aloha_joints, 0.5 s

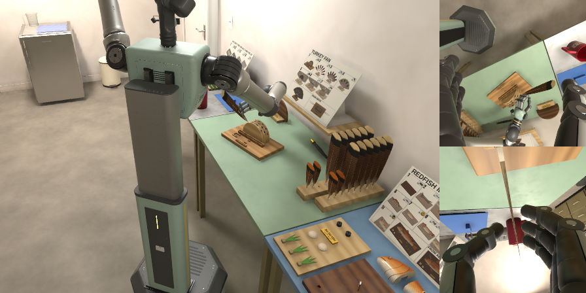R joints 39 27 -23 58 -71 -14 -64, 667 -171 150, 29 64 -71, -85 52 12, 22, tips 0 -21 145, 23 19 147, 0 19 147, -23 19 147. L joints 151 30 -128 106 -76 48 -17, 479 200 563, 0 0 -100, 99 16 0, 126, tips 0 76 145, 23 -74 147, 0 -74 147, -23 -74 147. Torso joints 942. Base. Camera -1193 -636 1120, 80 26 -54, 32 -95 1
[2.635, 0.529, -2.229, 1.848, -1.330, 0.836, -0.296, 1.00, 0.000, 0.076, 0.145, 0.023, -0.074, 0.147, 0.000, -0.074, 0.147, -0.023, -0.074, 0.147, 0.685, 0.464, -0.394, 1.013, -1.244, -0.247, -1.112, 0.18, 0.000, -0.021, 0.145, 0.023, 0.019, 0.147, 0.000, 0.019, 0.147, -0.023, 0.019, 0.147, 0.942, 0.000, 0.000, 0.000]

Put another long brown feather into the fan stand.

[2.636, 0.527, -2.230, 1.845, -1.331, 0.838, -0.299, 1.00, 0.000, 0.076, 0.145, 0.023, -0.074, 0.147, 0.000, -0.074, 0.147, -0.023, -0.074, 0.147, 0.737, 0.746, -0.565, 1.366, -1.313, -0.121, -0.780, 0.16, 0.000, -0.020, 0.145, 0.023, 0.018, 0.147, 0.000, 0.019, 0.147, -0.023, 0.019, 0.146, 0.941, 0.000, 0.000, 0.000]
